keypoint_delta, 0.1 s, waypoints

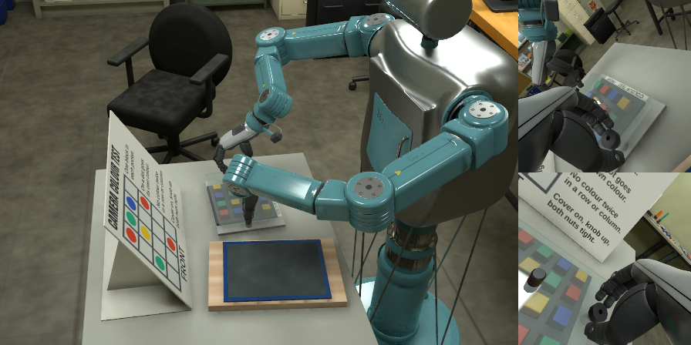R -51 969 1313, 0 100 1, -100 0 -4, 32, tips 16 23 124, 24 70 125, 6 70 125. L -9 971 1129, 0 100 -1, 1 -1 -100, 33, tips 15 -23 125, 24 -70 125, 6 -71 126. Base. Camera 1024, 1 60 80, 100 -2 0

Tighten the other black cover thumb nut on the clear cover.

R501499501489500537510501463t500500500i500500500m500500499 L501500500537500511463499492t500501500i500499500m500500500 B500499500
